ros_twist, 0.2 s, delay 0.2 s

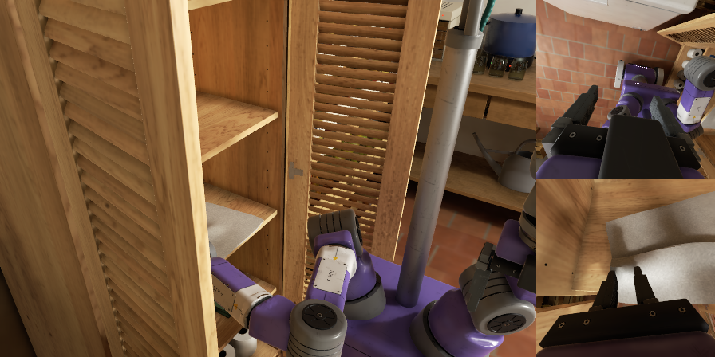R 331 -504 832, 13 -66 -74, -98 -20 1, 30. L 289 201 1164, 0 0 -100, 0 -100 0, 94. Camera 800 161 1610, -71 -48 -51, -56 83 0

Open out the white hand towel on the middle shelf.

right_twist: {linear: {x: 0.041, y: -0.208, z: -0.001}, angular: {x: -0.16, y: 0.00, z: 0.04}}
right_gripper: {position: 0.038}
left_twist: {linear: {x: 0.000, y: 0.000, z: 0.000}, angular: {x: 0.00, y: 0.00, z: 0.00}}
left_gripper: {position: 0.094}
